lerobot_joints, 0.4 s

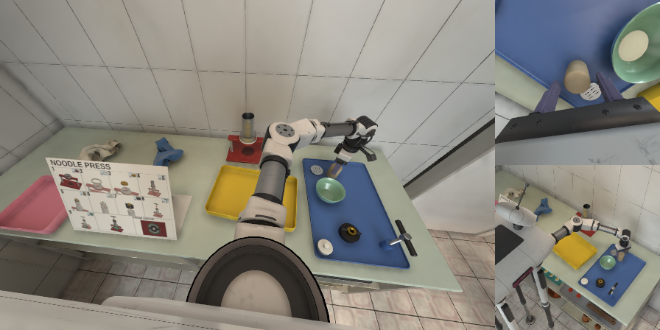R joints 2 89 100 65 -94 -81 57, 774 -356 876, 0 0 -100, -84 54 0, 68. Torso joints 685. Base. Camera 246 8 1472, 64 7 -77, 11 -99 0
{"j1.pos": 1.6, "j2.pos": 89.4, "j3.pos": 100.0, "j4.pos": 64.9, "j5.pos": -93.7, "j6.pos": -80.6, "j7.pos": 56.8, "grip.pos": 62, "t1.pos": 685.0, "forward.pos": 0.0, "left.pos": 0.0, "turn_left.pos": 0.0}

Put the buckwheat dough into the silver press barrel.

{"j1.pos": 1.6, "j2.pos": 89.4, "j3.pos": 100.0, "j4.pos": 64.9, "j5.pos": -93.7, "j6.pos": -80.6, "j7.pos": 56.8, "grip.pos": 49, "t1.pos": 685.0, "forward.pos": 0.0, "left.pos": 0.0, "turn_left.pos": 0.0}
